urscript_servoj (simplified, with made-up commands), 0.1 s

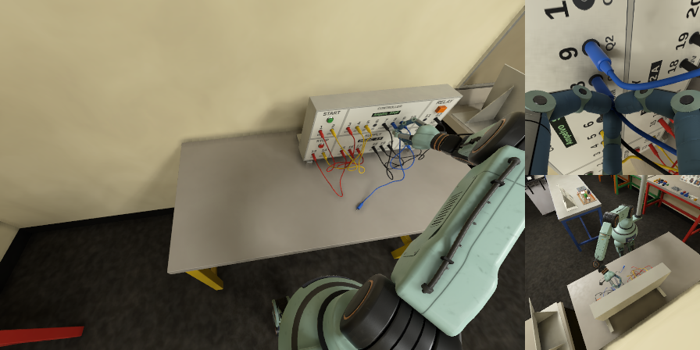R joints 54 59 71 -93 -61 -90, 580 -448 202, 88 24 -41, -47 50 -72, 6, tips 0 -10 133, 10 6 132, -9 5 133. Torso joints 320. Base. Head -9 54. Camera 40 199 762, 58 -9 -81, -15 -99 0
servoj([0.9427, 1.0357, 1.2428, -1.6177, -1.0728, -1.5644])
rq_move(245)
set_thumb([0.000, -0.010, 0.133])
set_index([0.010, 0.006, 0.132])
set_middle([-0.009, 0.005, 0.133])
set_torso([0.320])
set_base([0.000, 0.000, 0.0000])
set_head([-0.1512, 0.9486])

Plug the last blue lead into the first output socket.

servoj([0.9379, 1.0418, 1.2248, -1.6222, -1.0699, -1.5505])
rq_move(253)
set_thumb([0.000, -0.011, 0.132])
set_index([0.006, 0.004, 0.132])
set_middle([-0.007, 0.004, 0.133])
set_base([0.000, 0.000, 0.0003])
set_head([-0.1482, 0.9479])
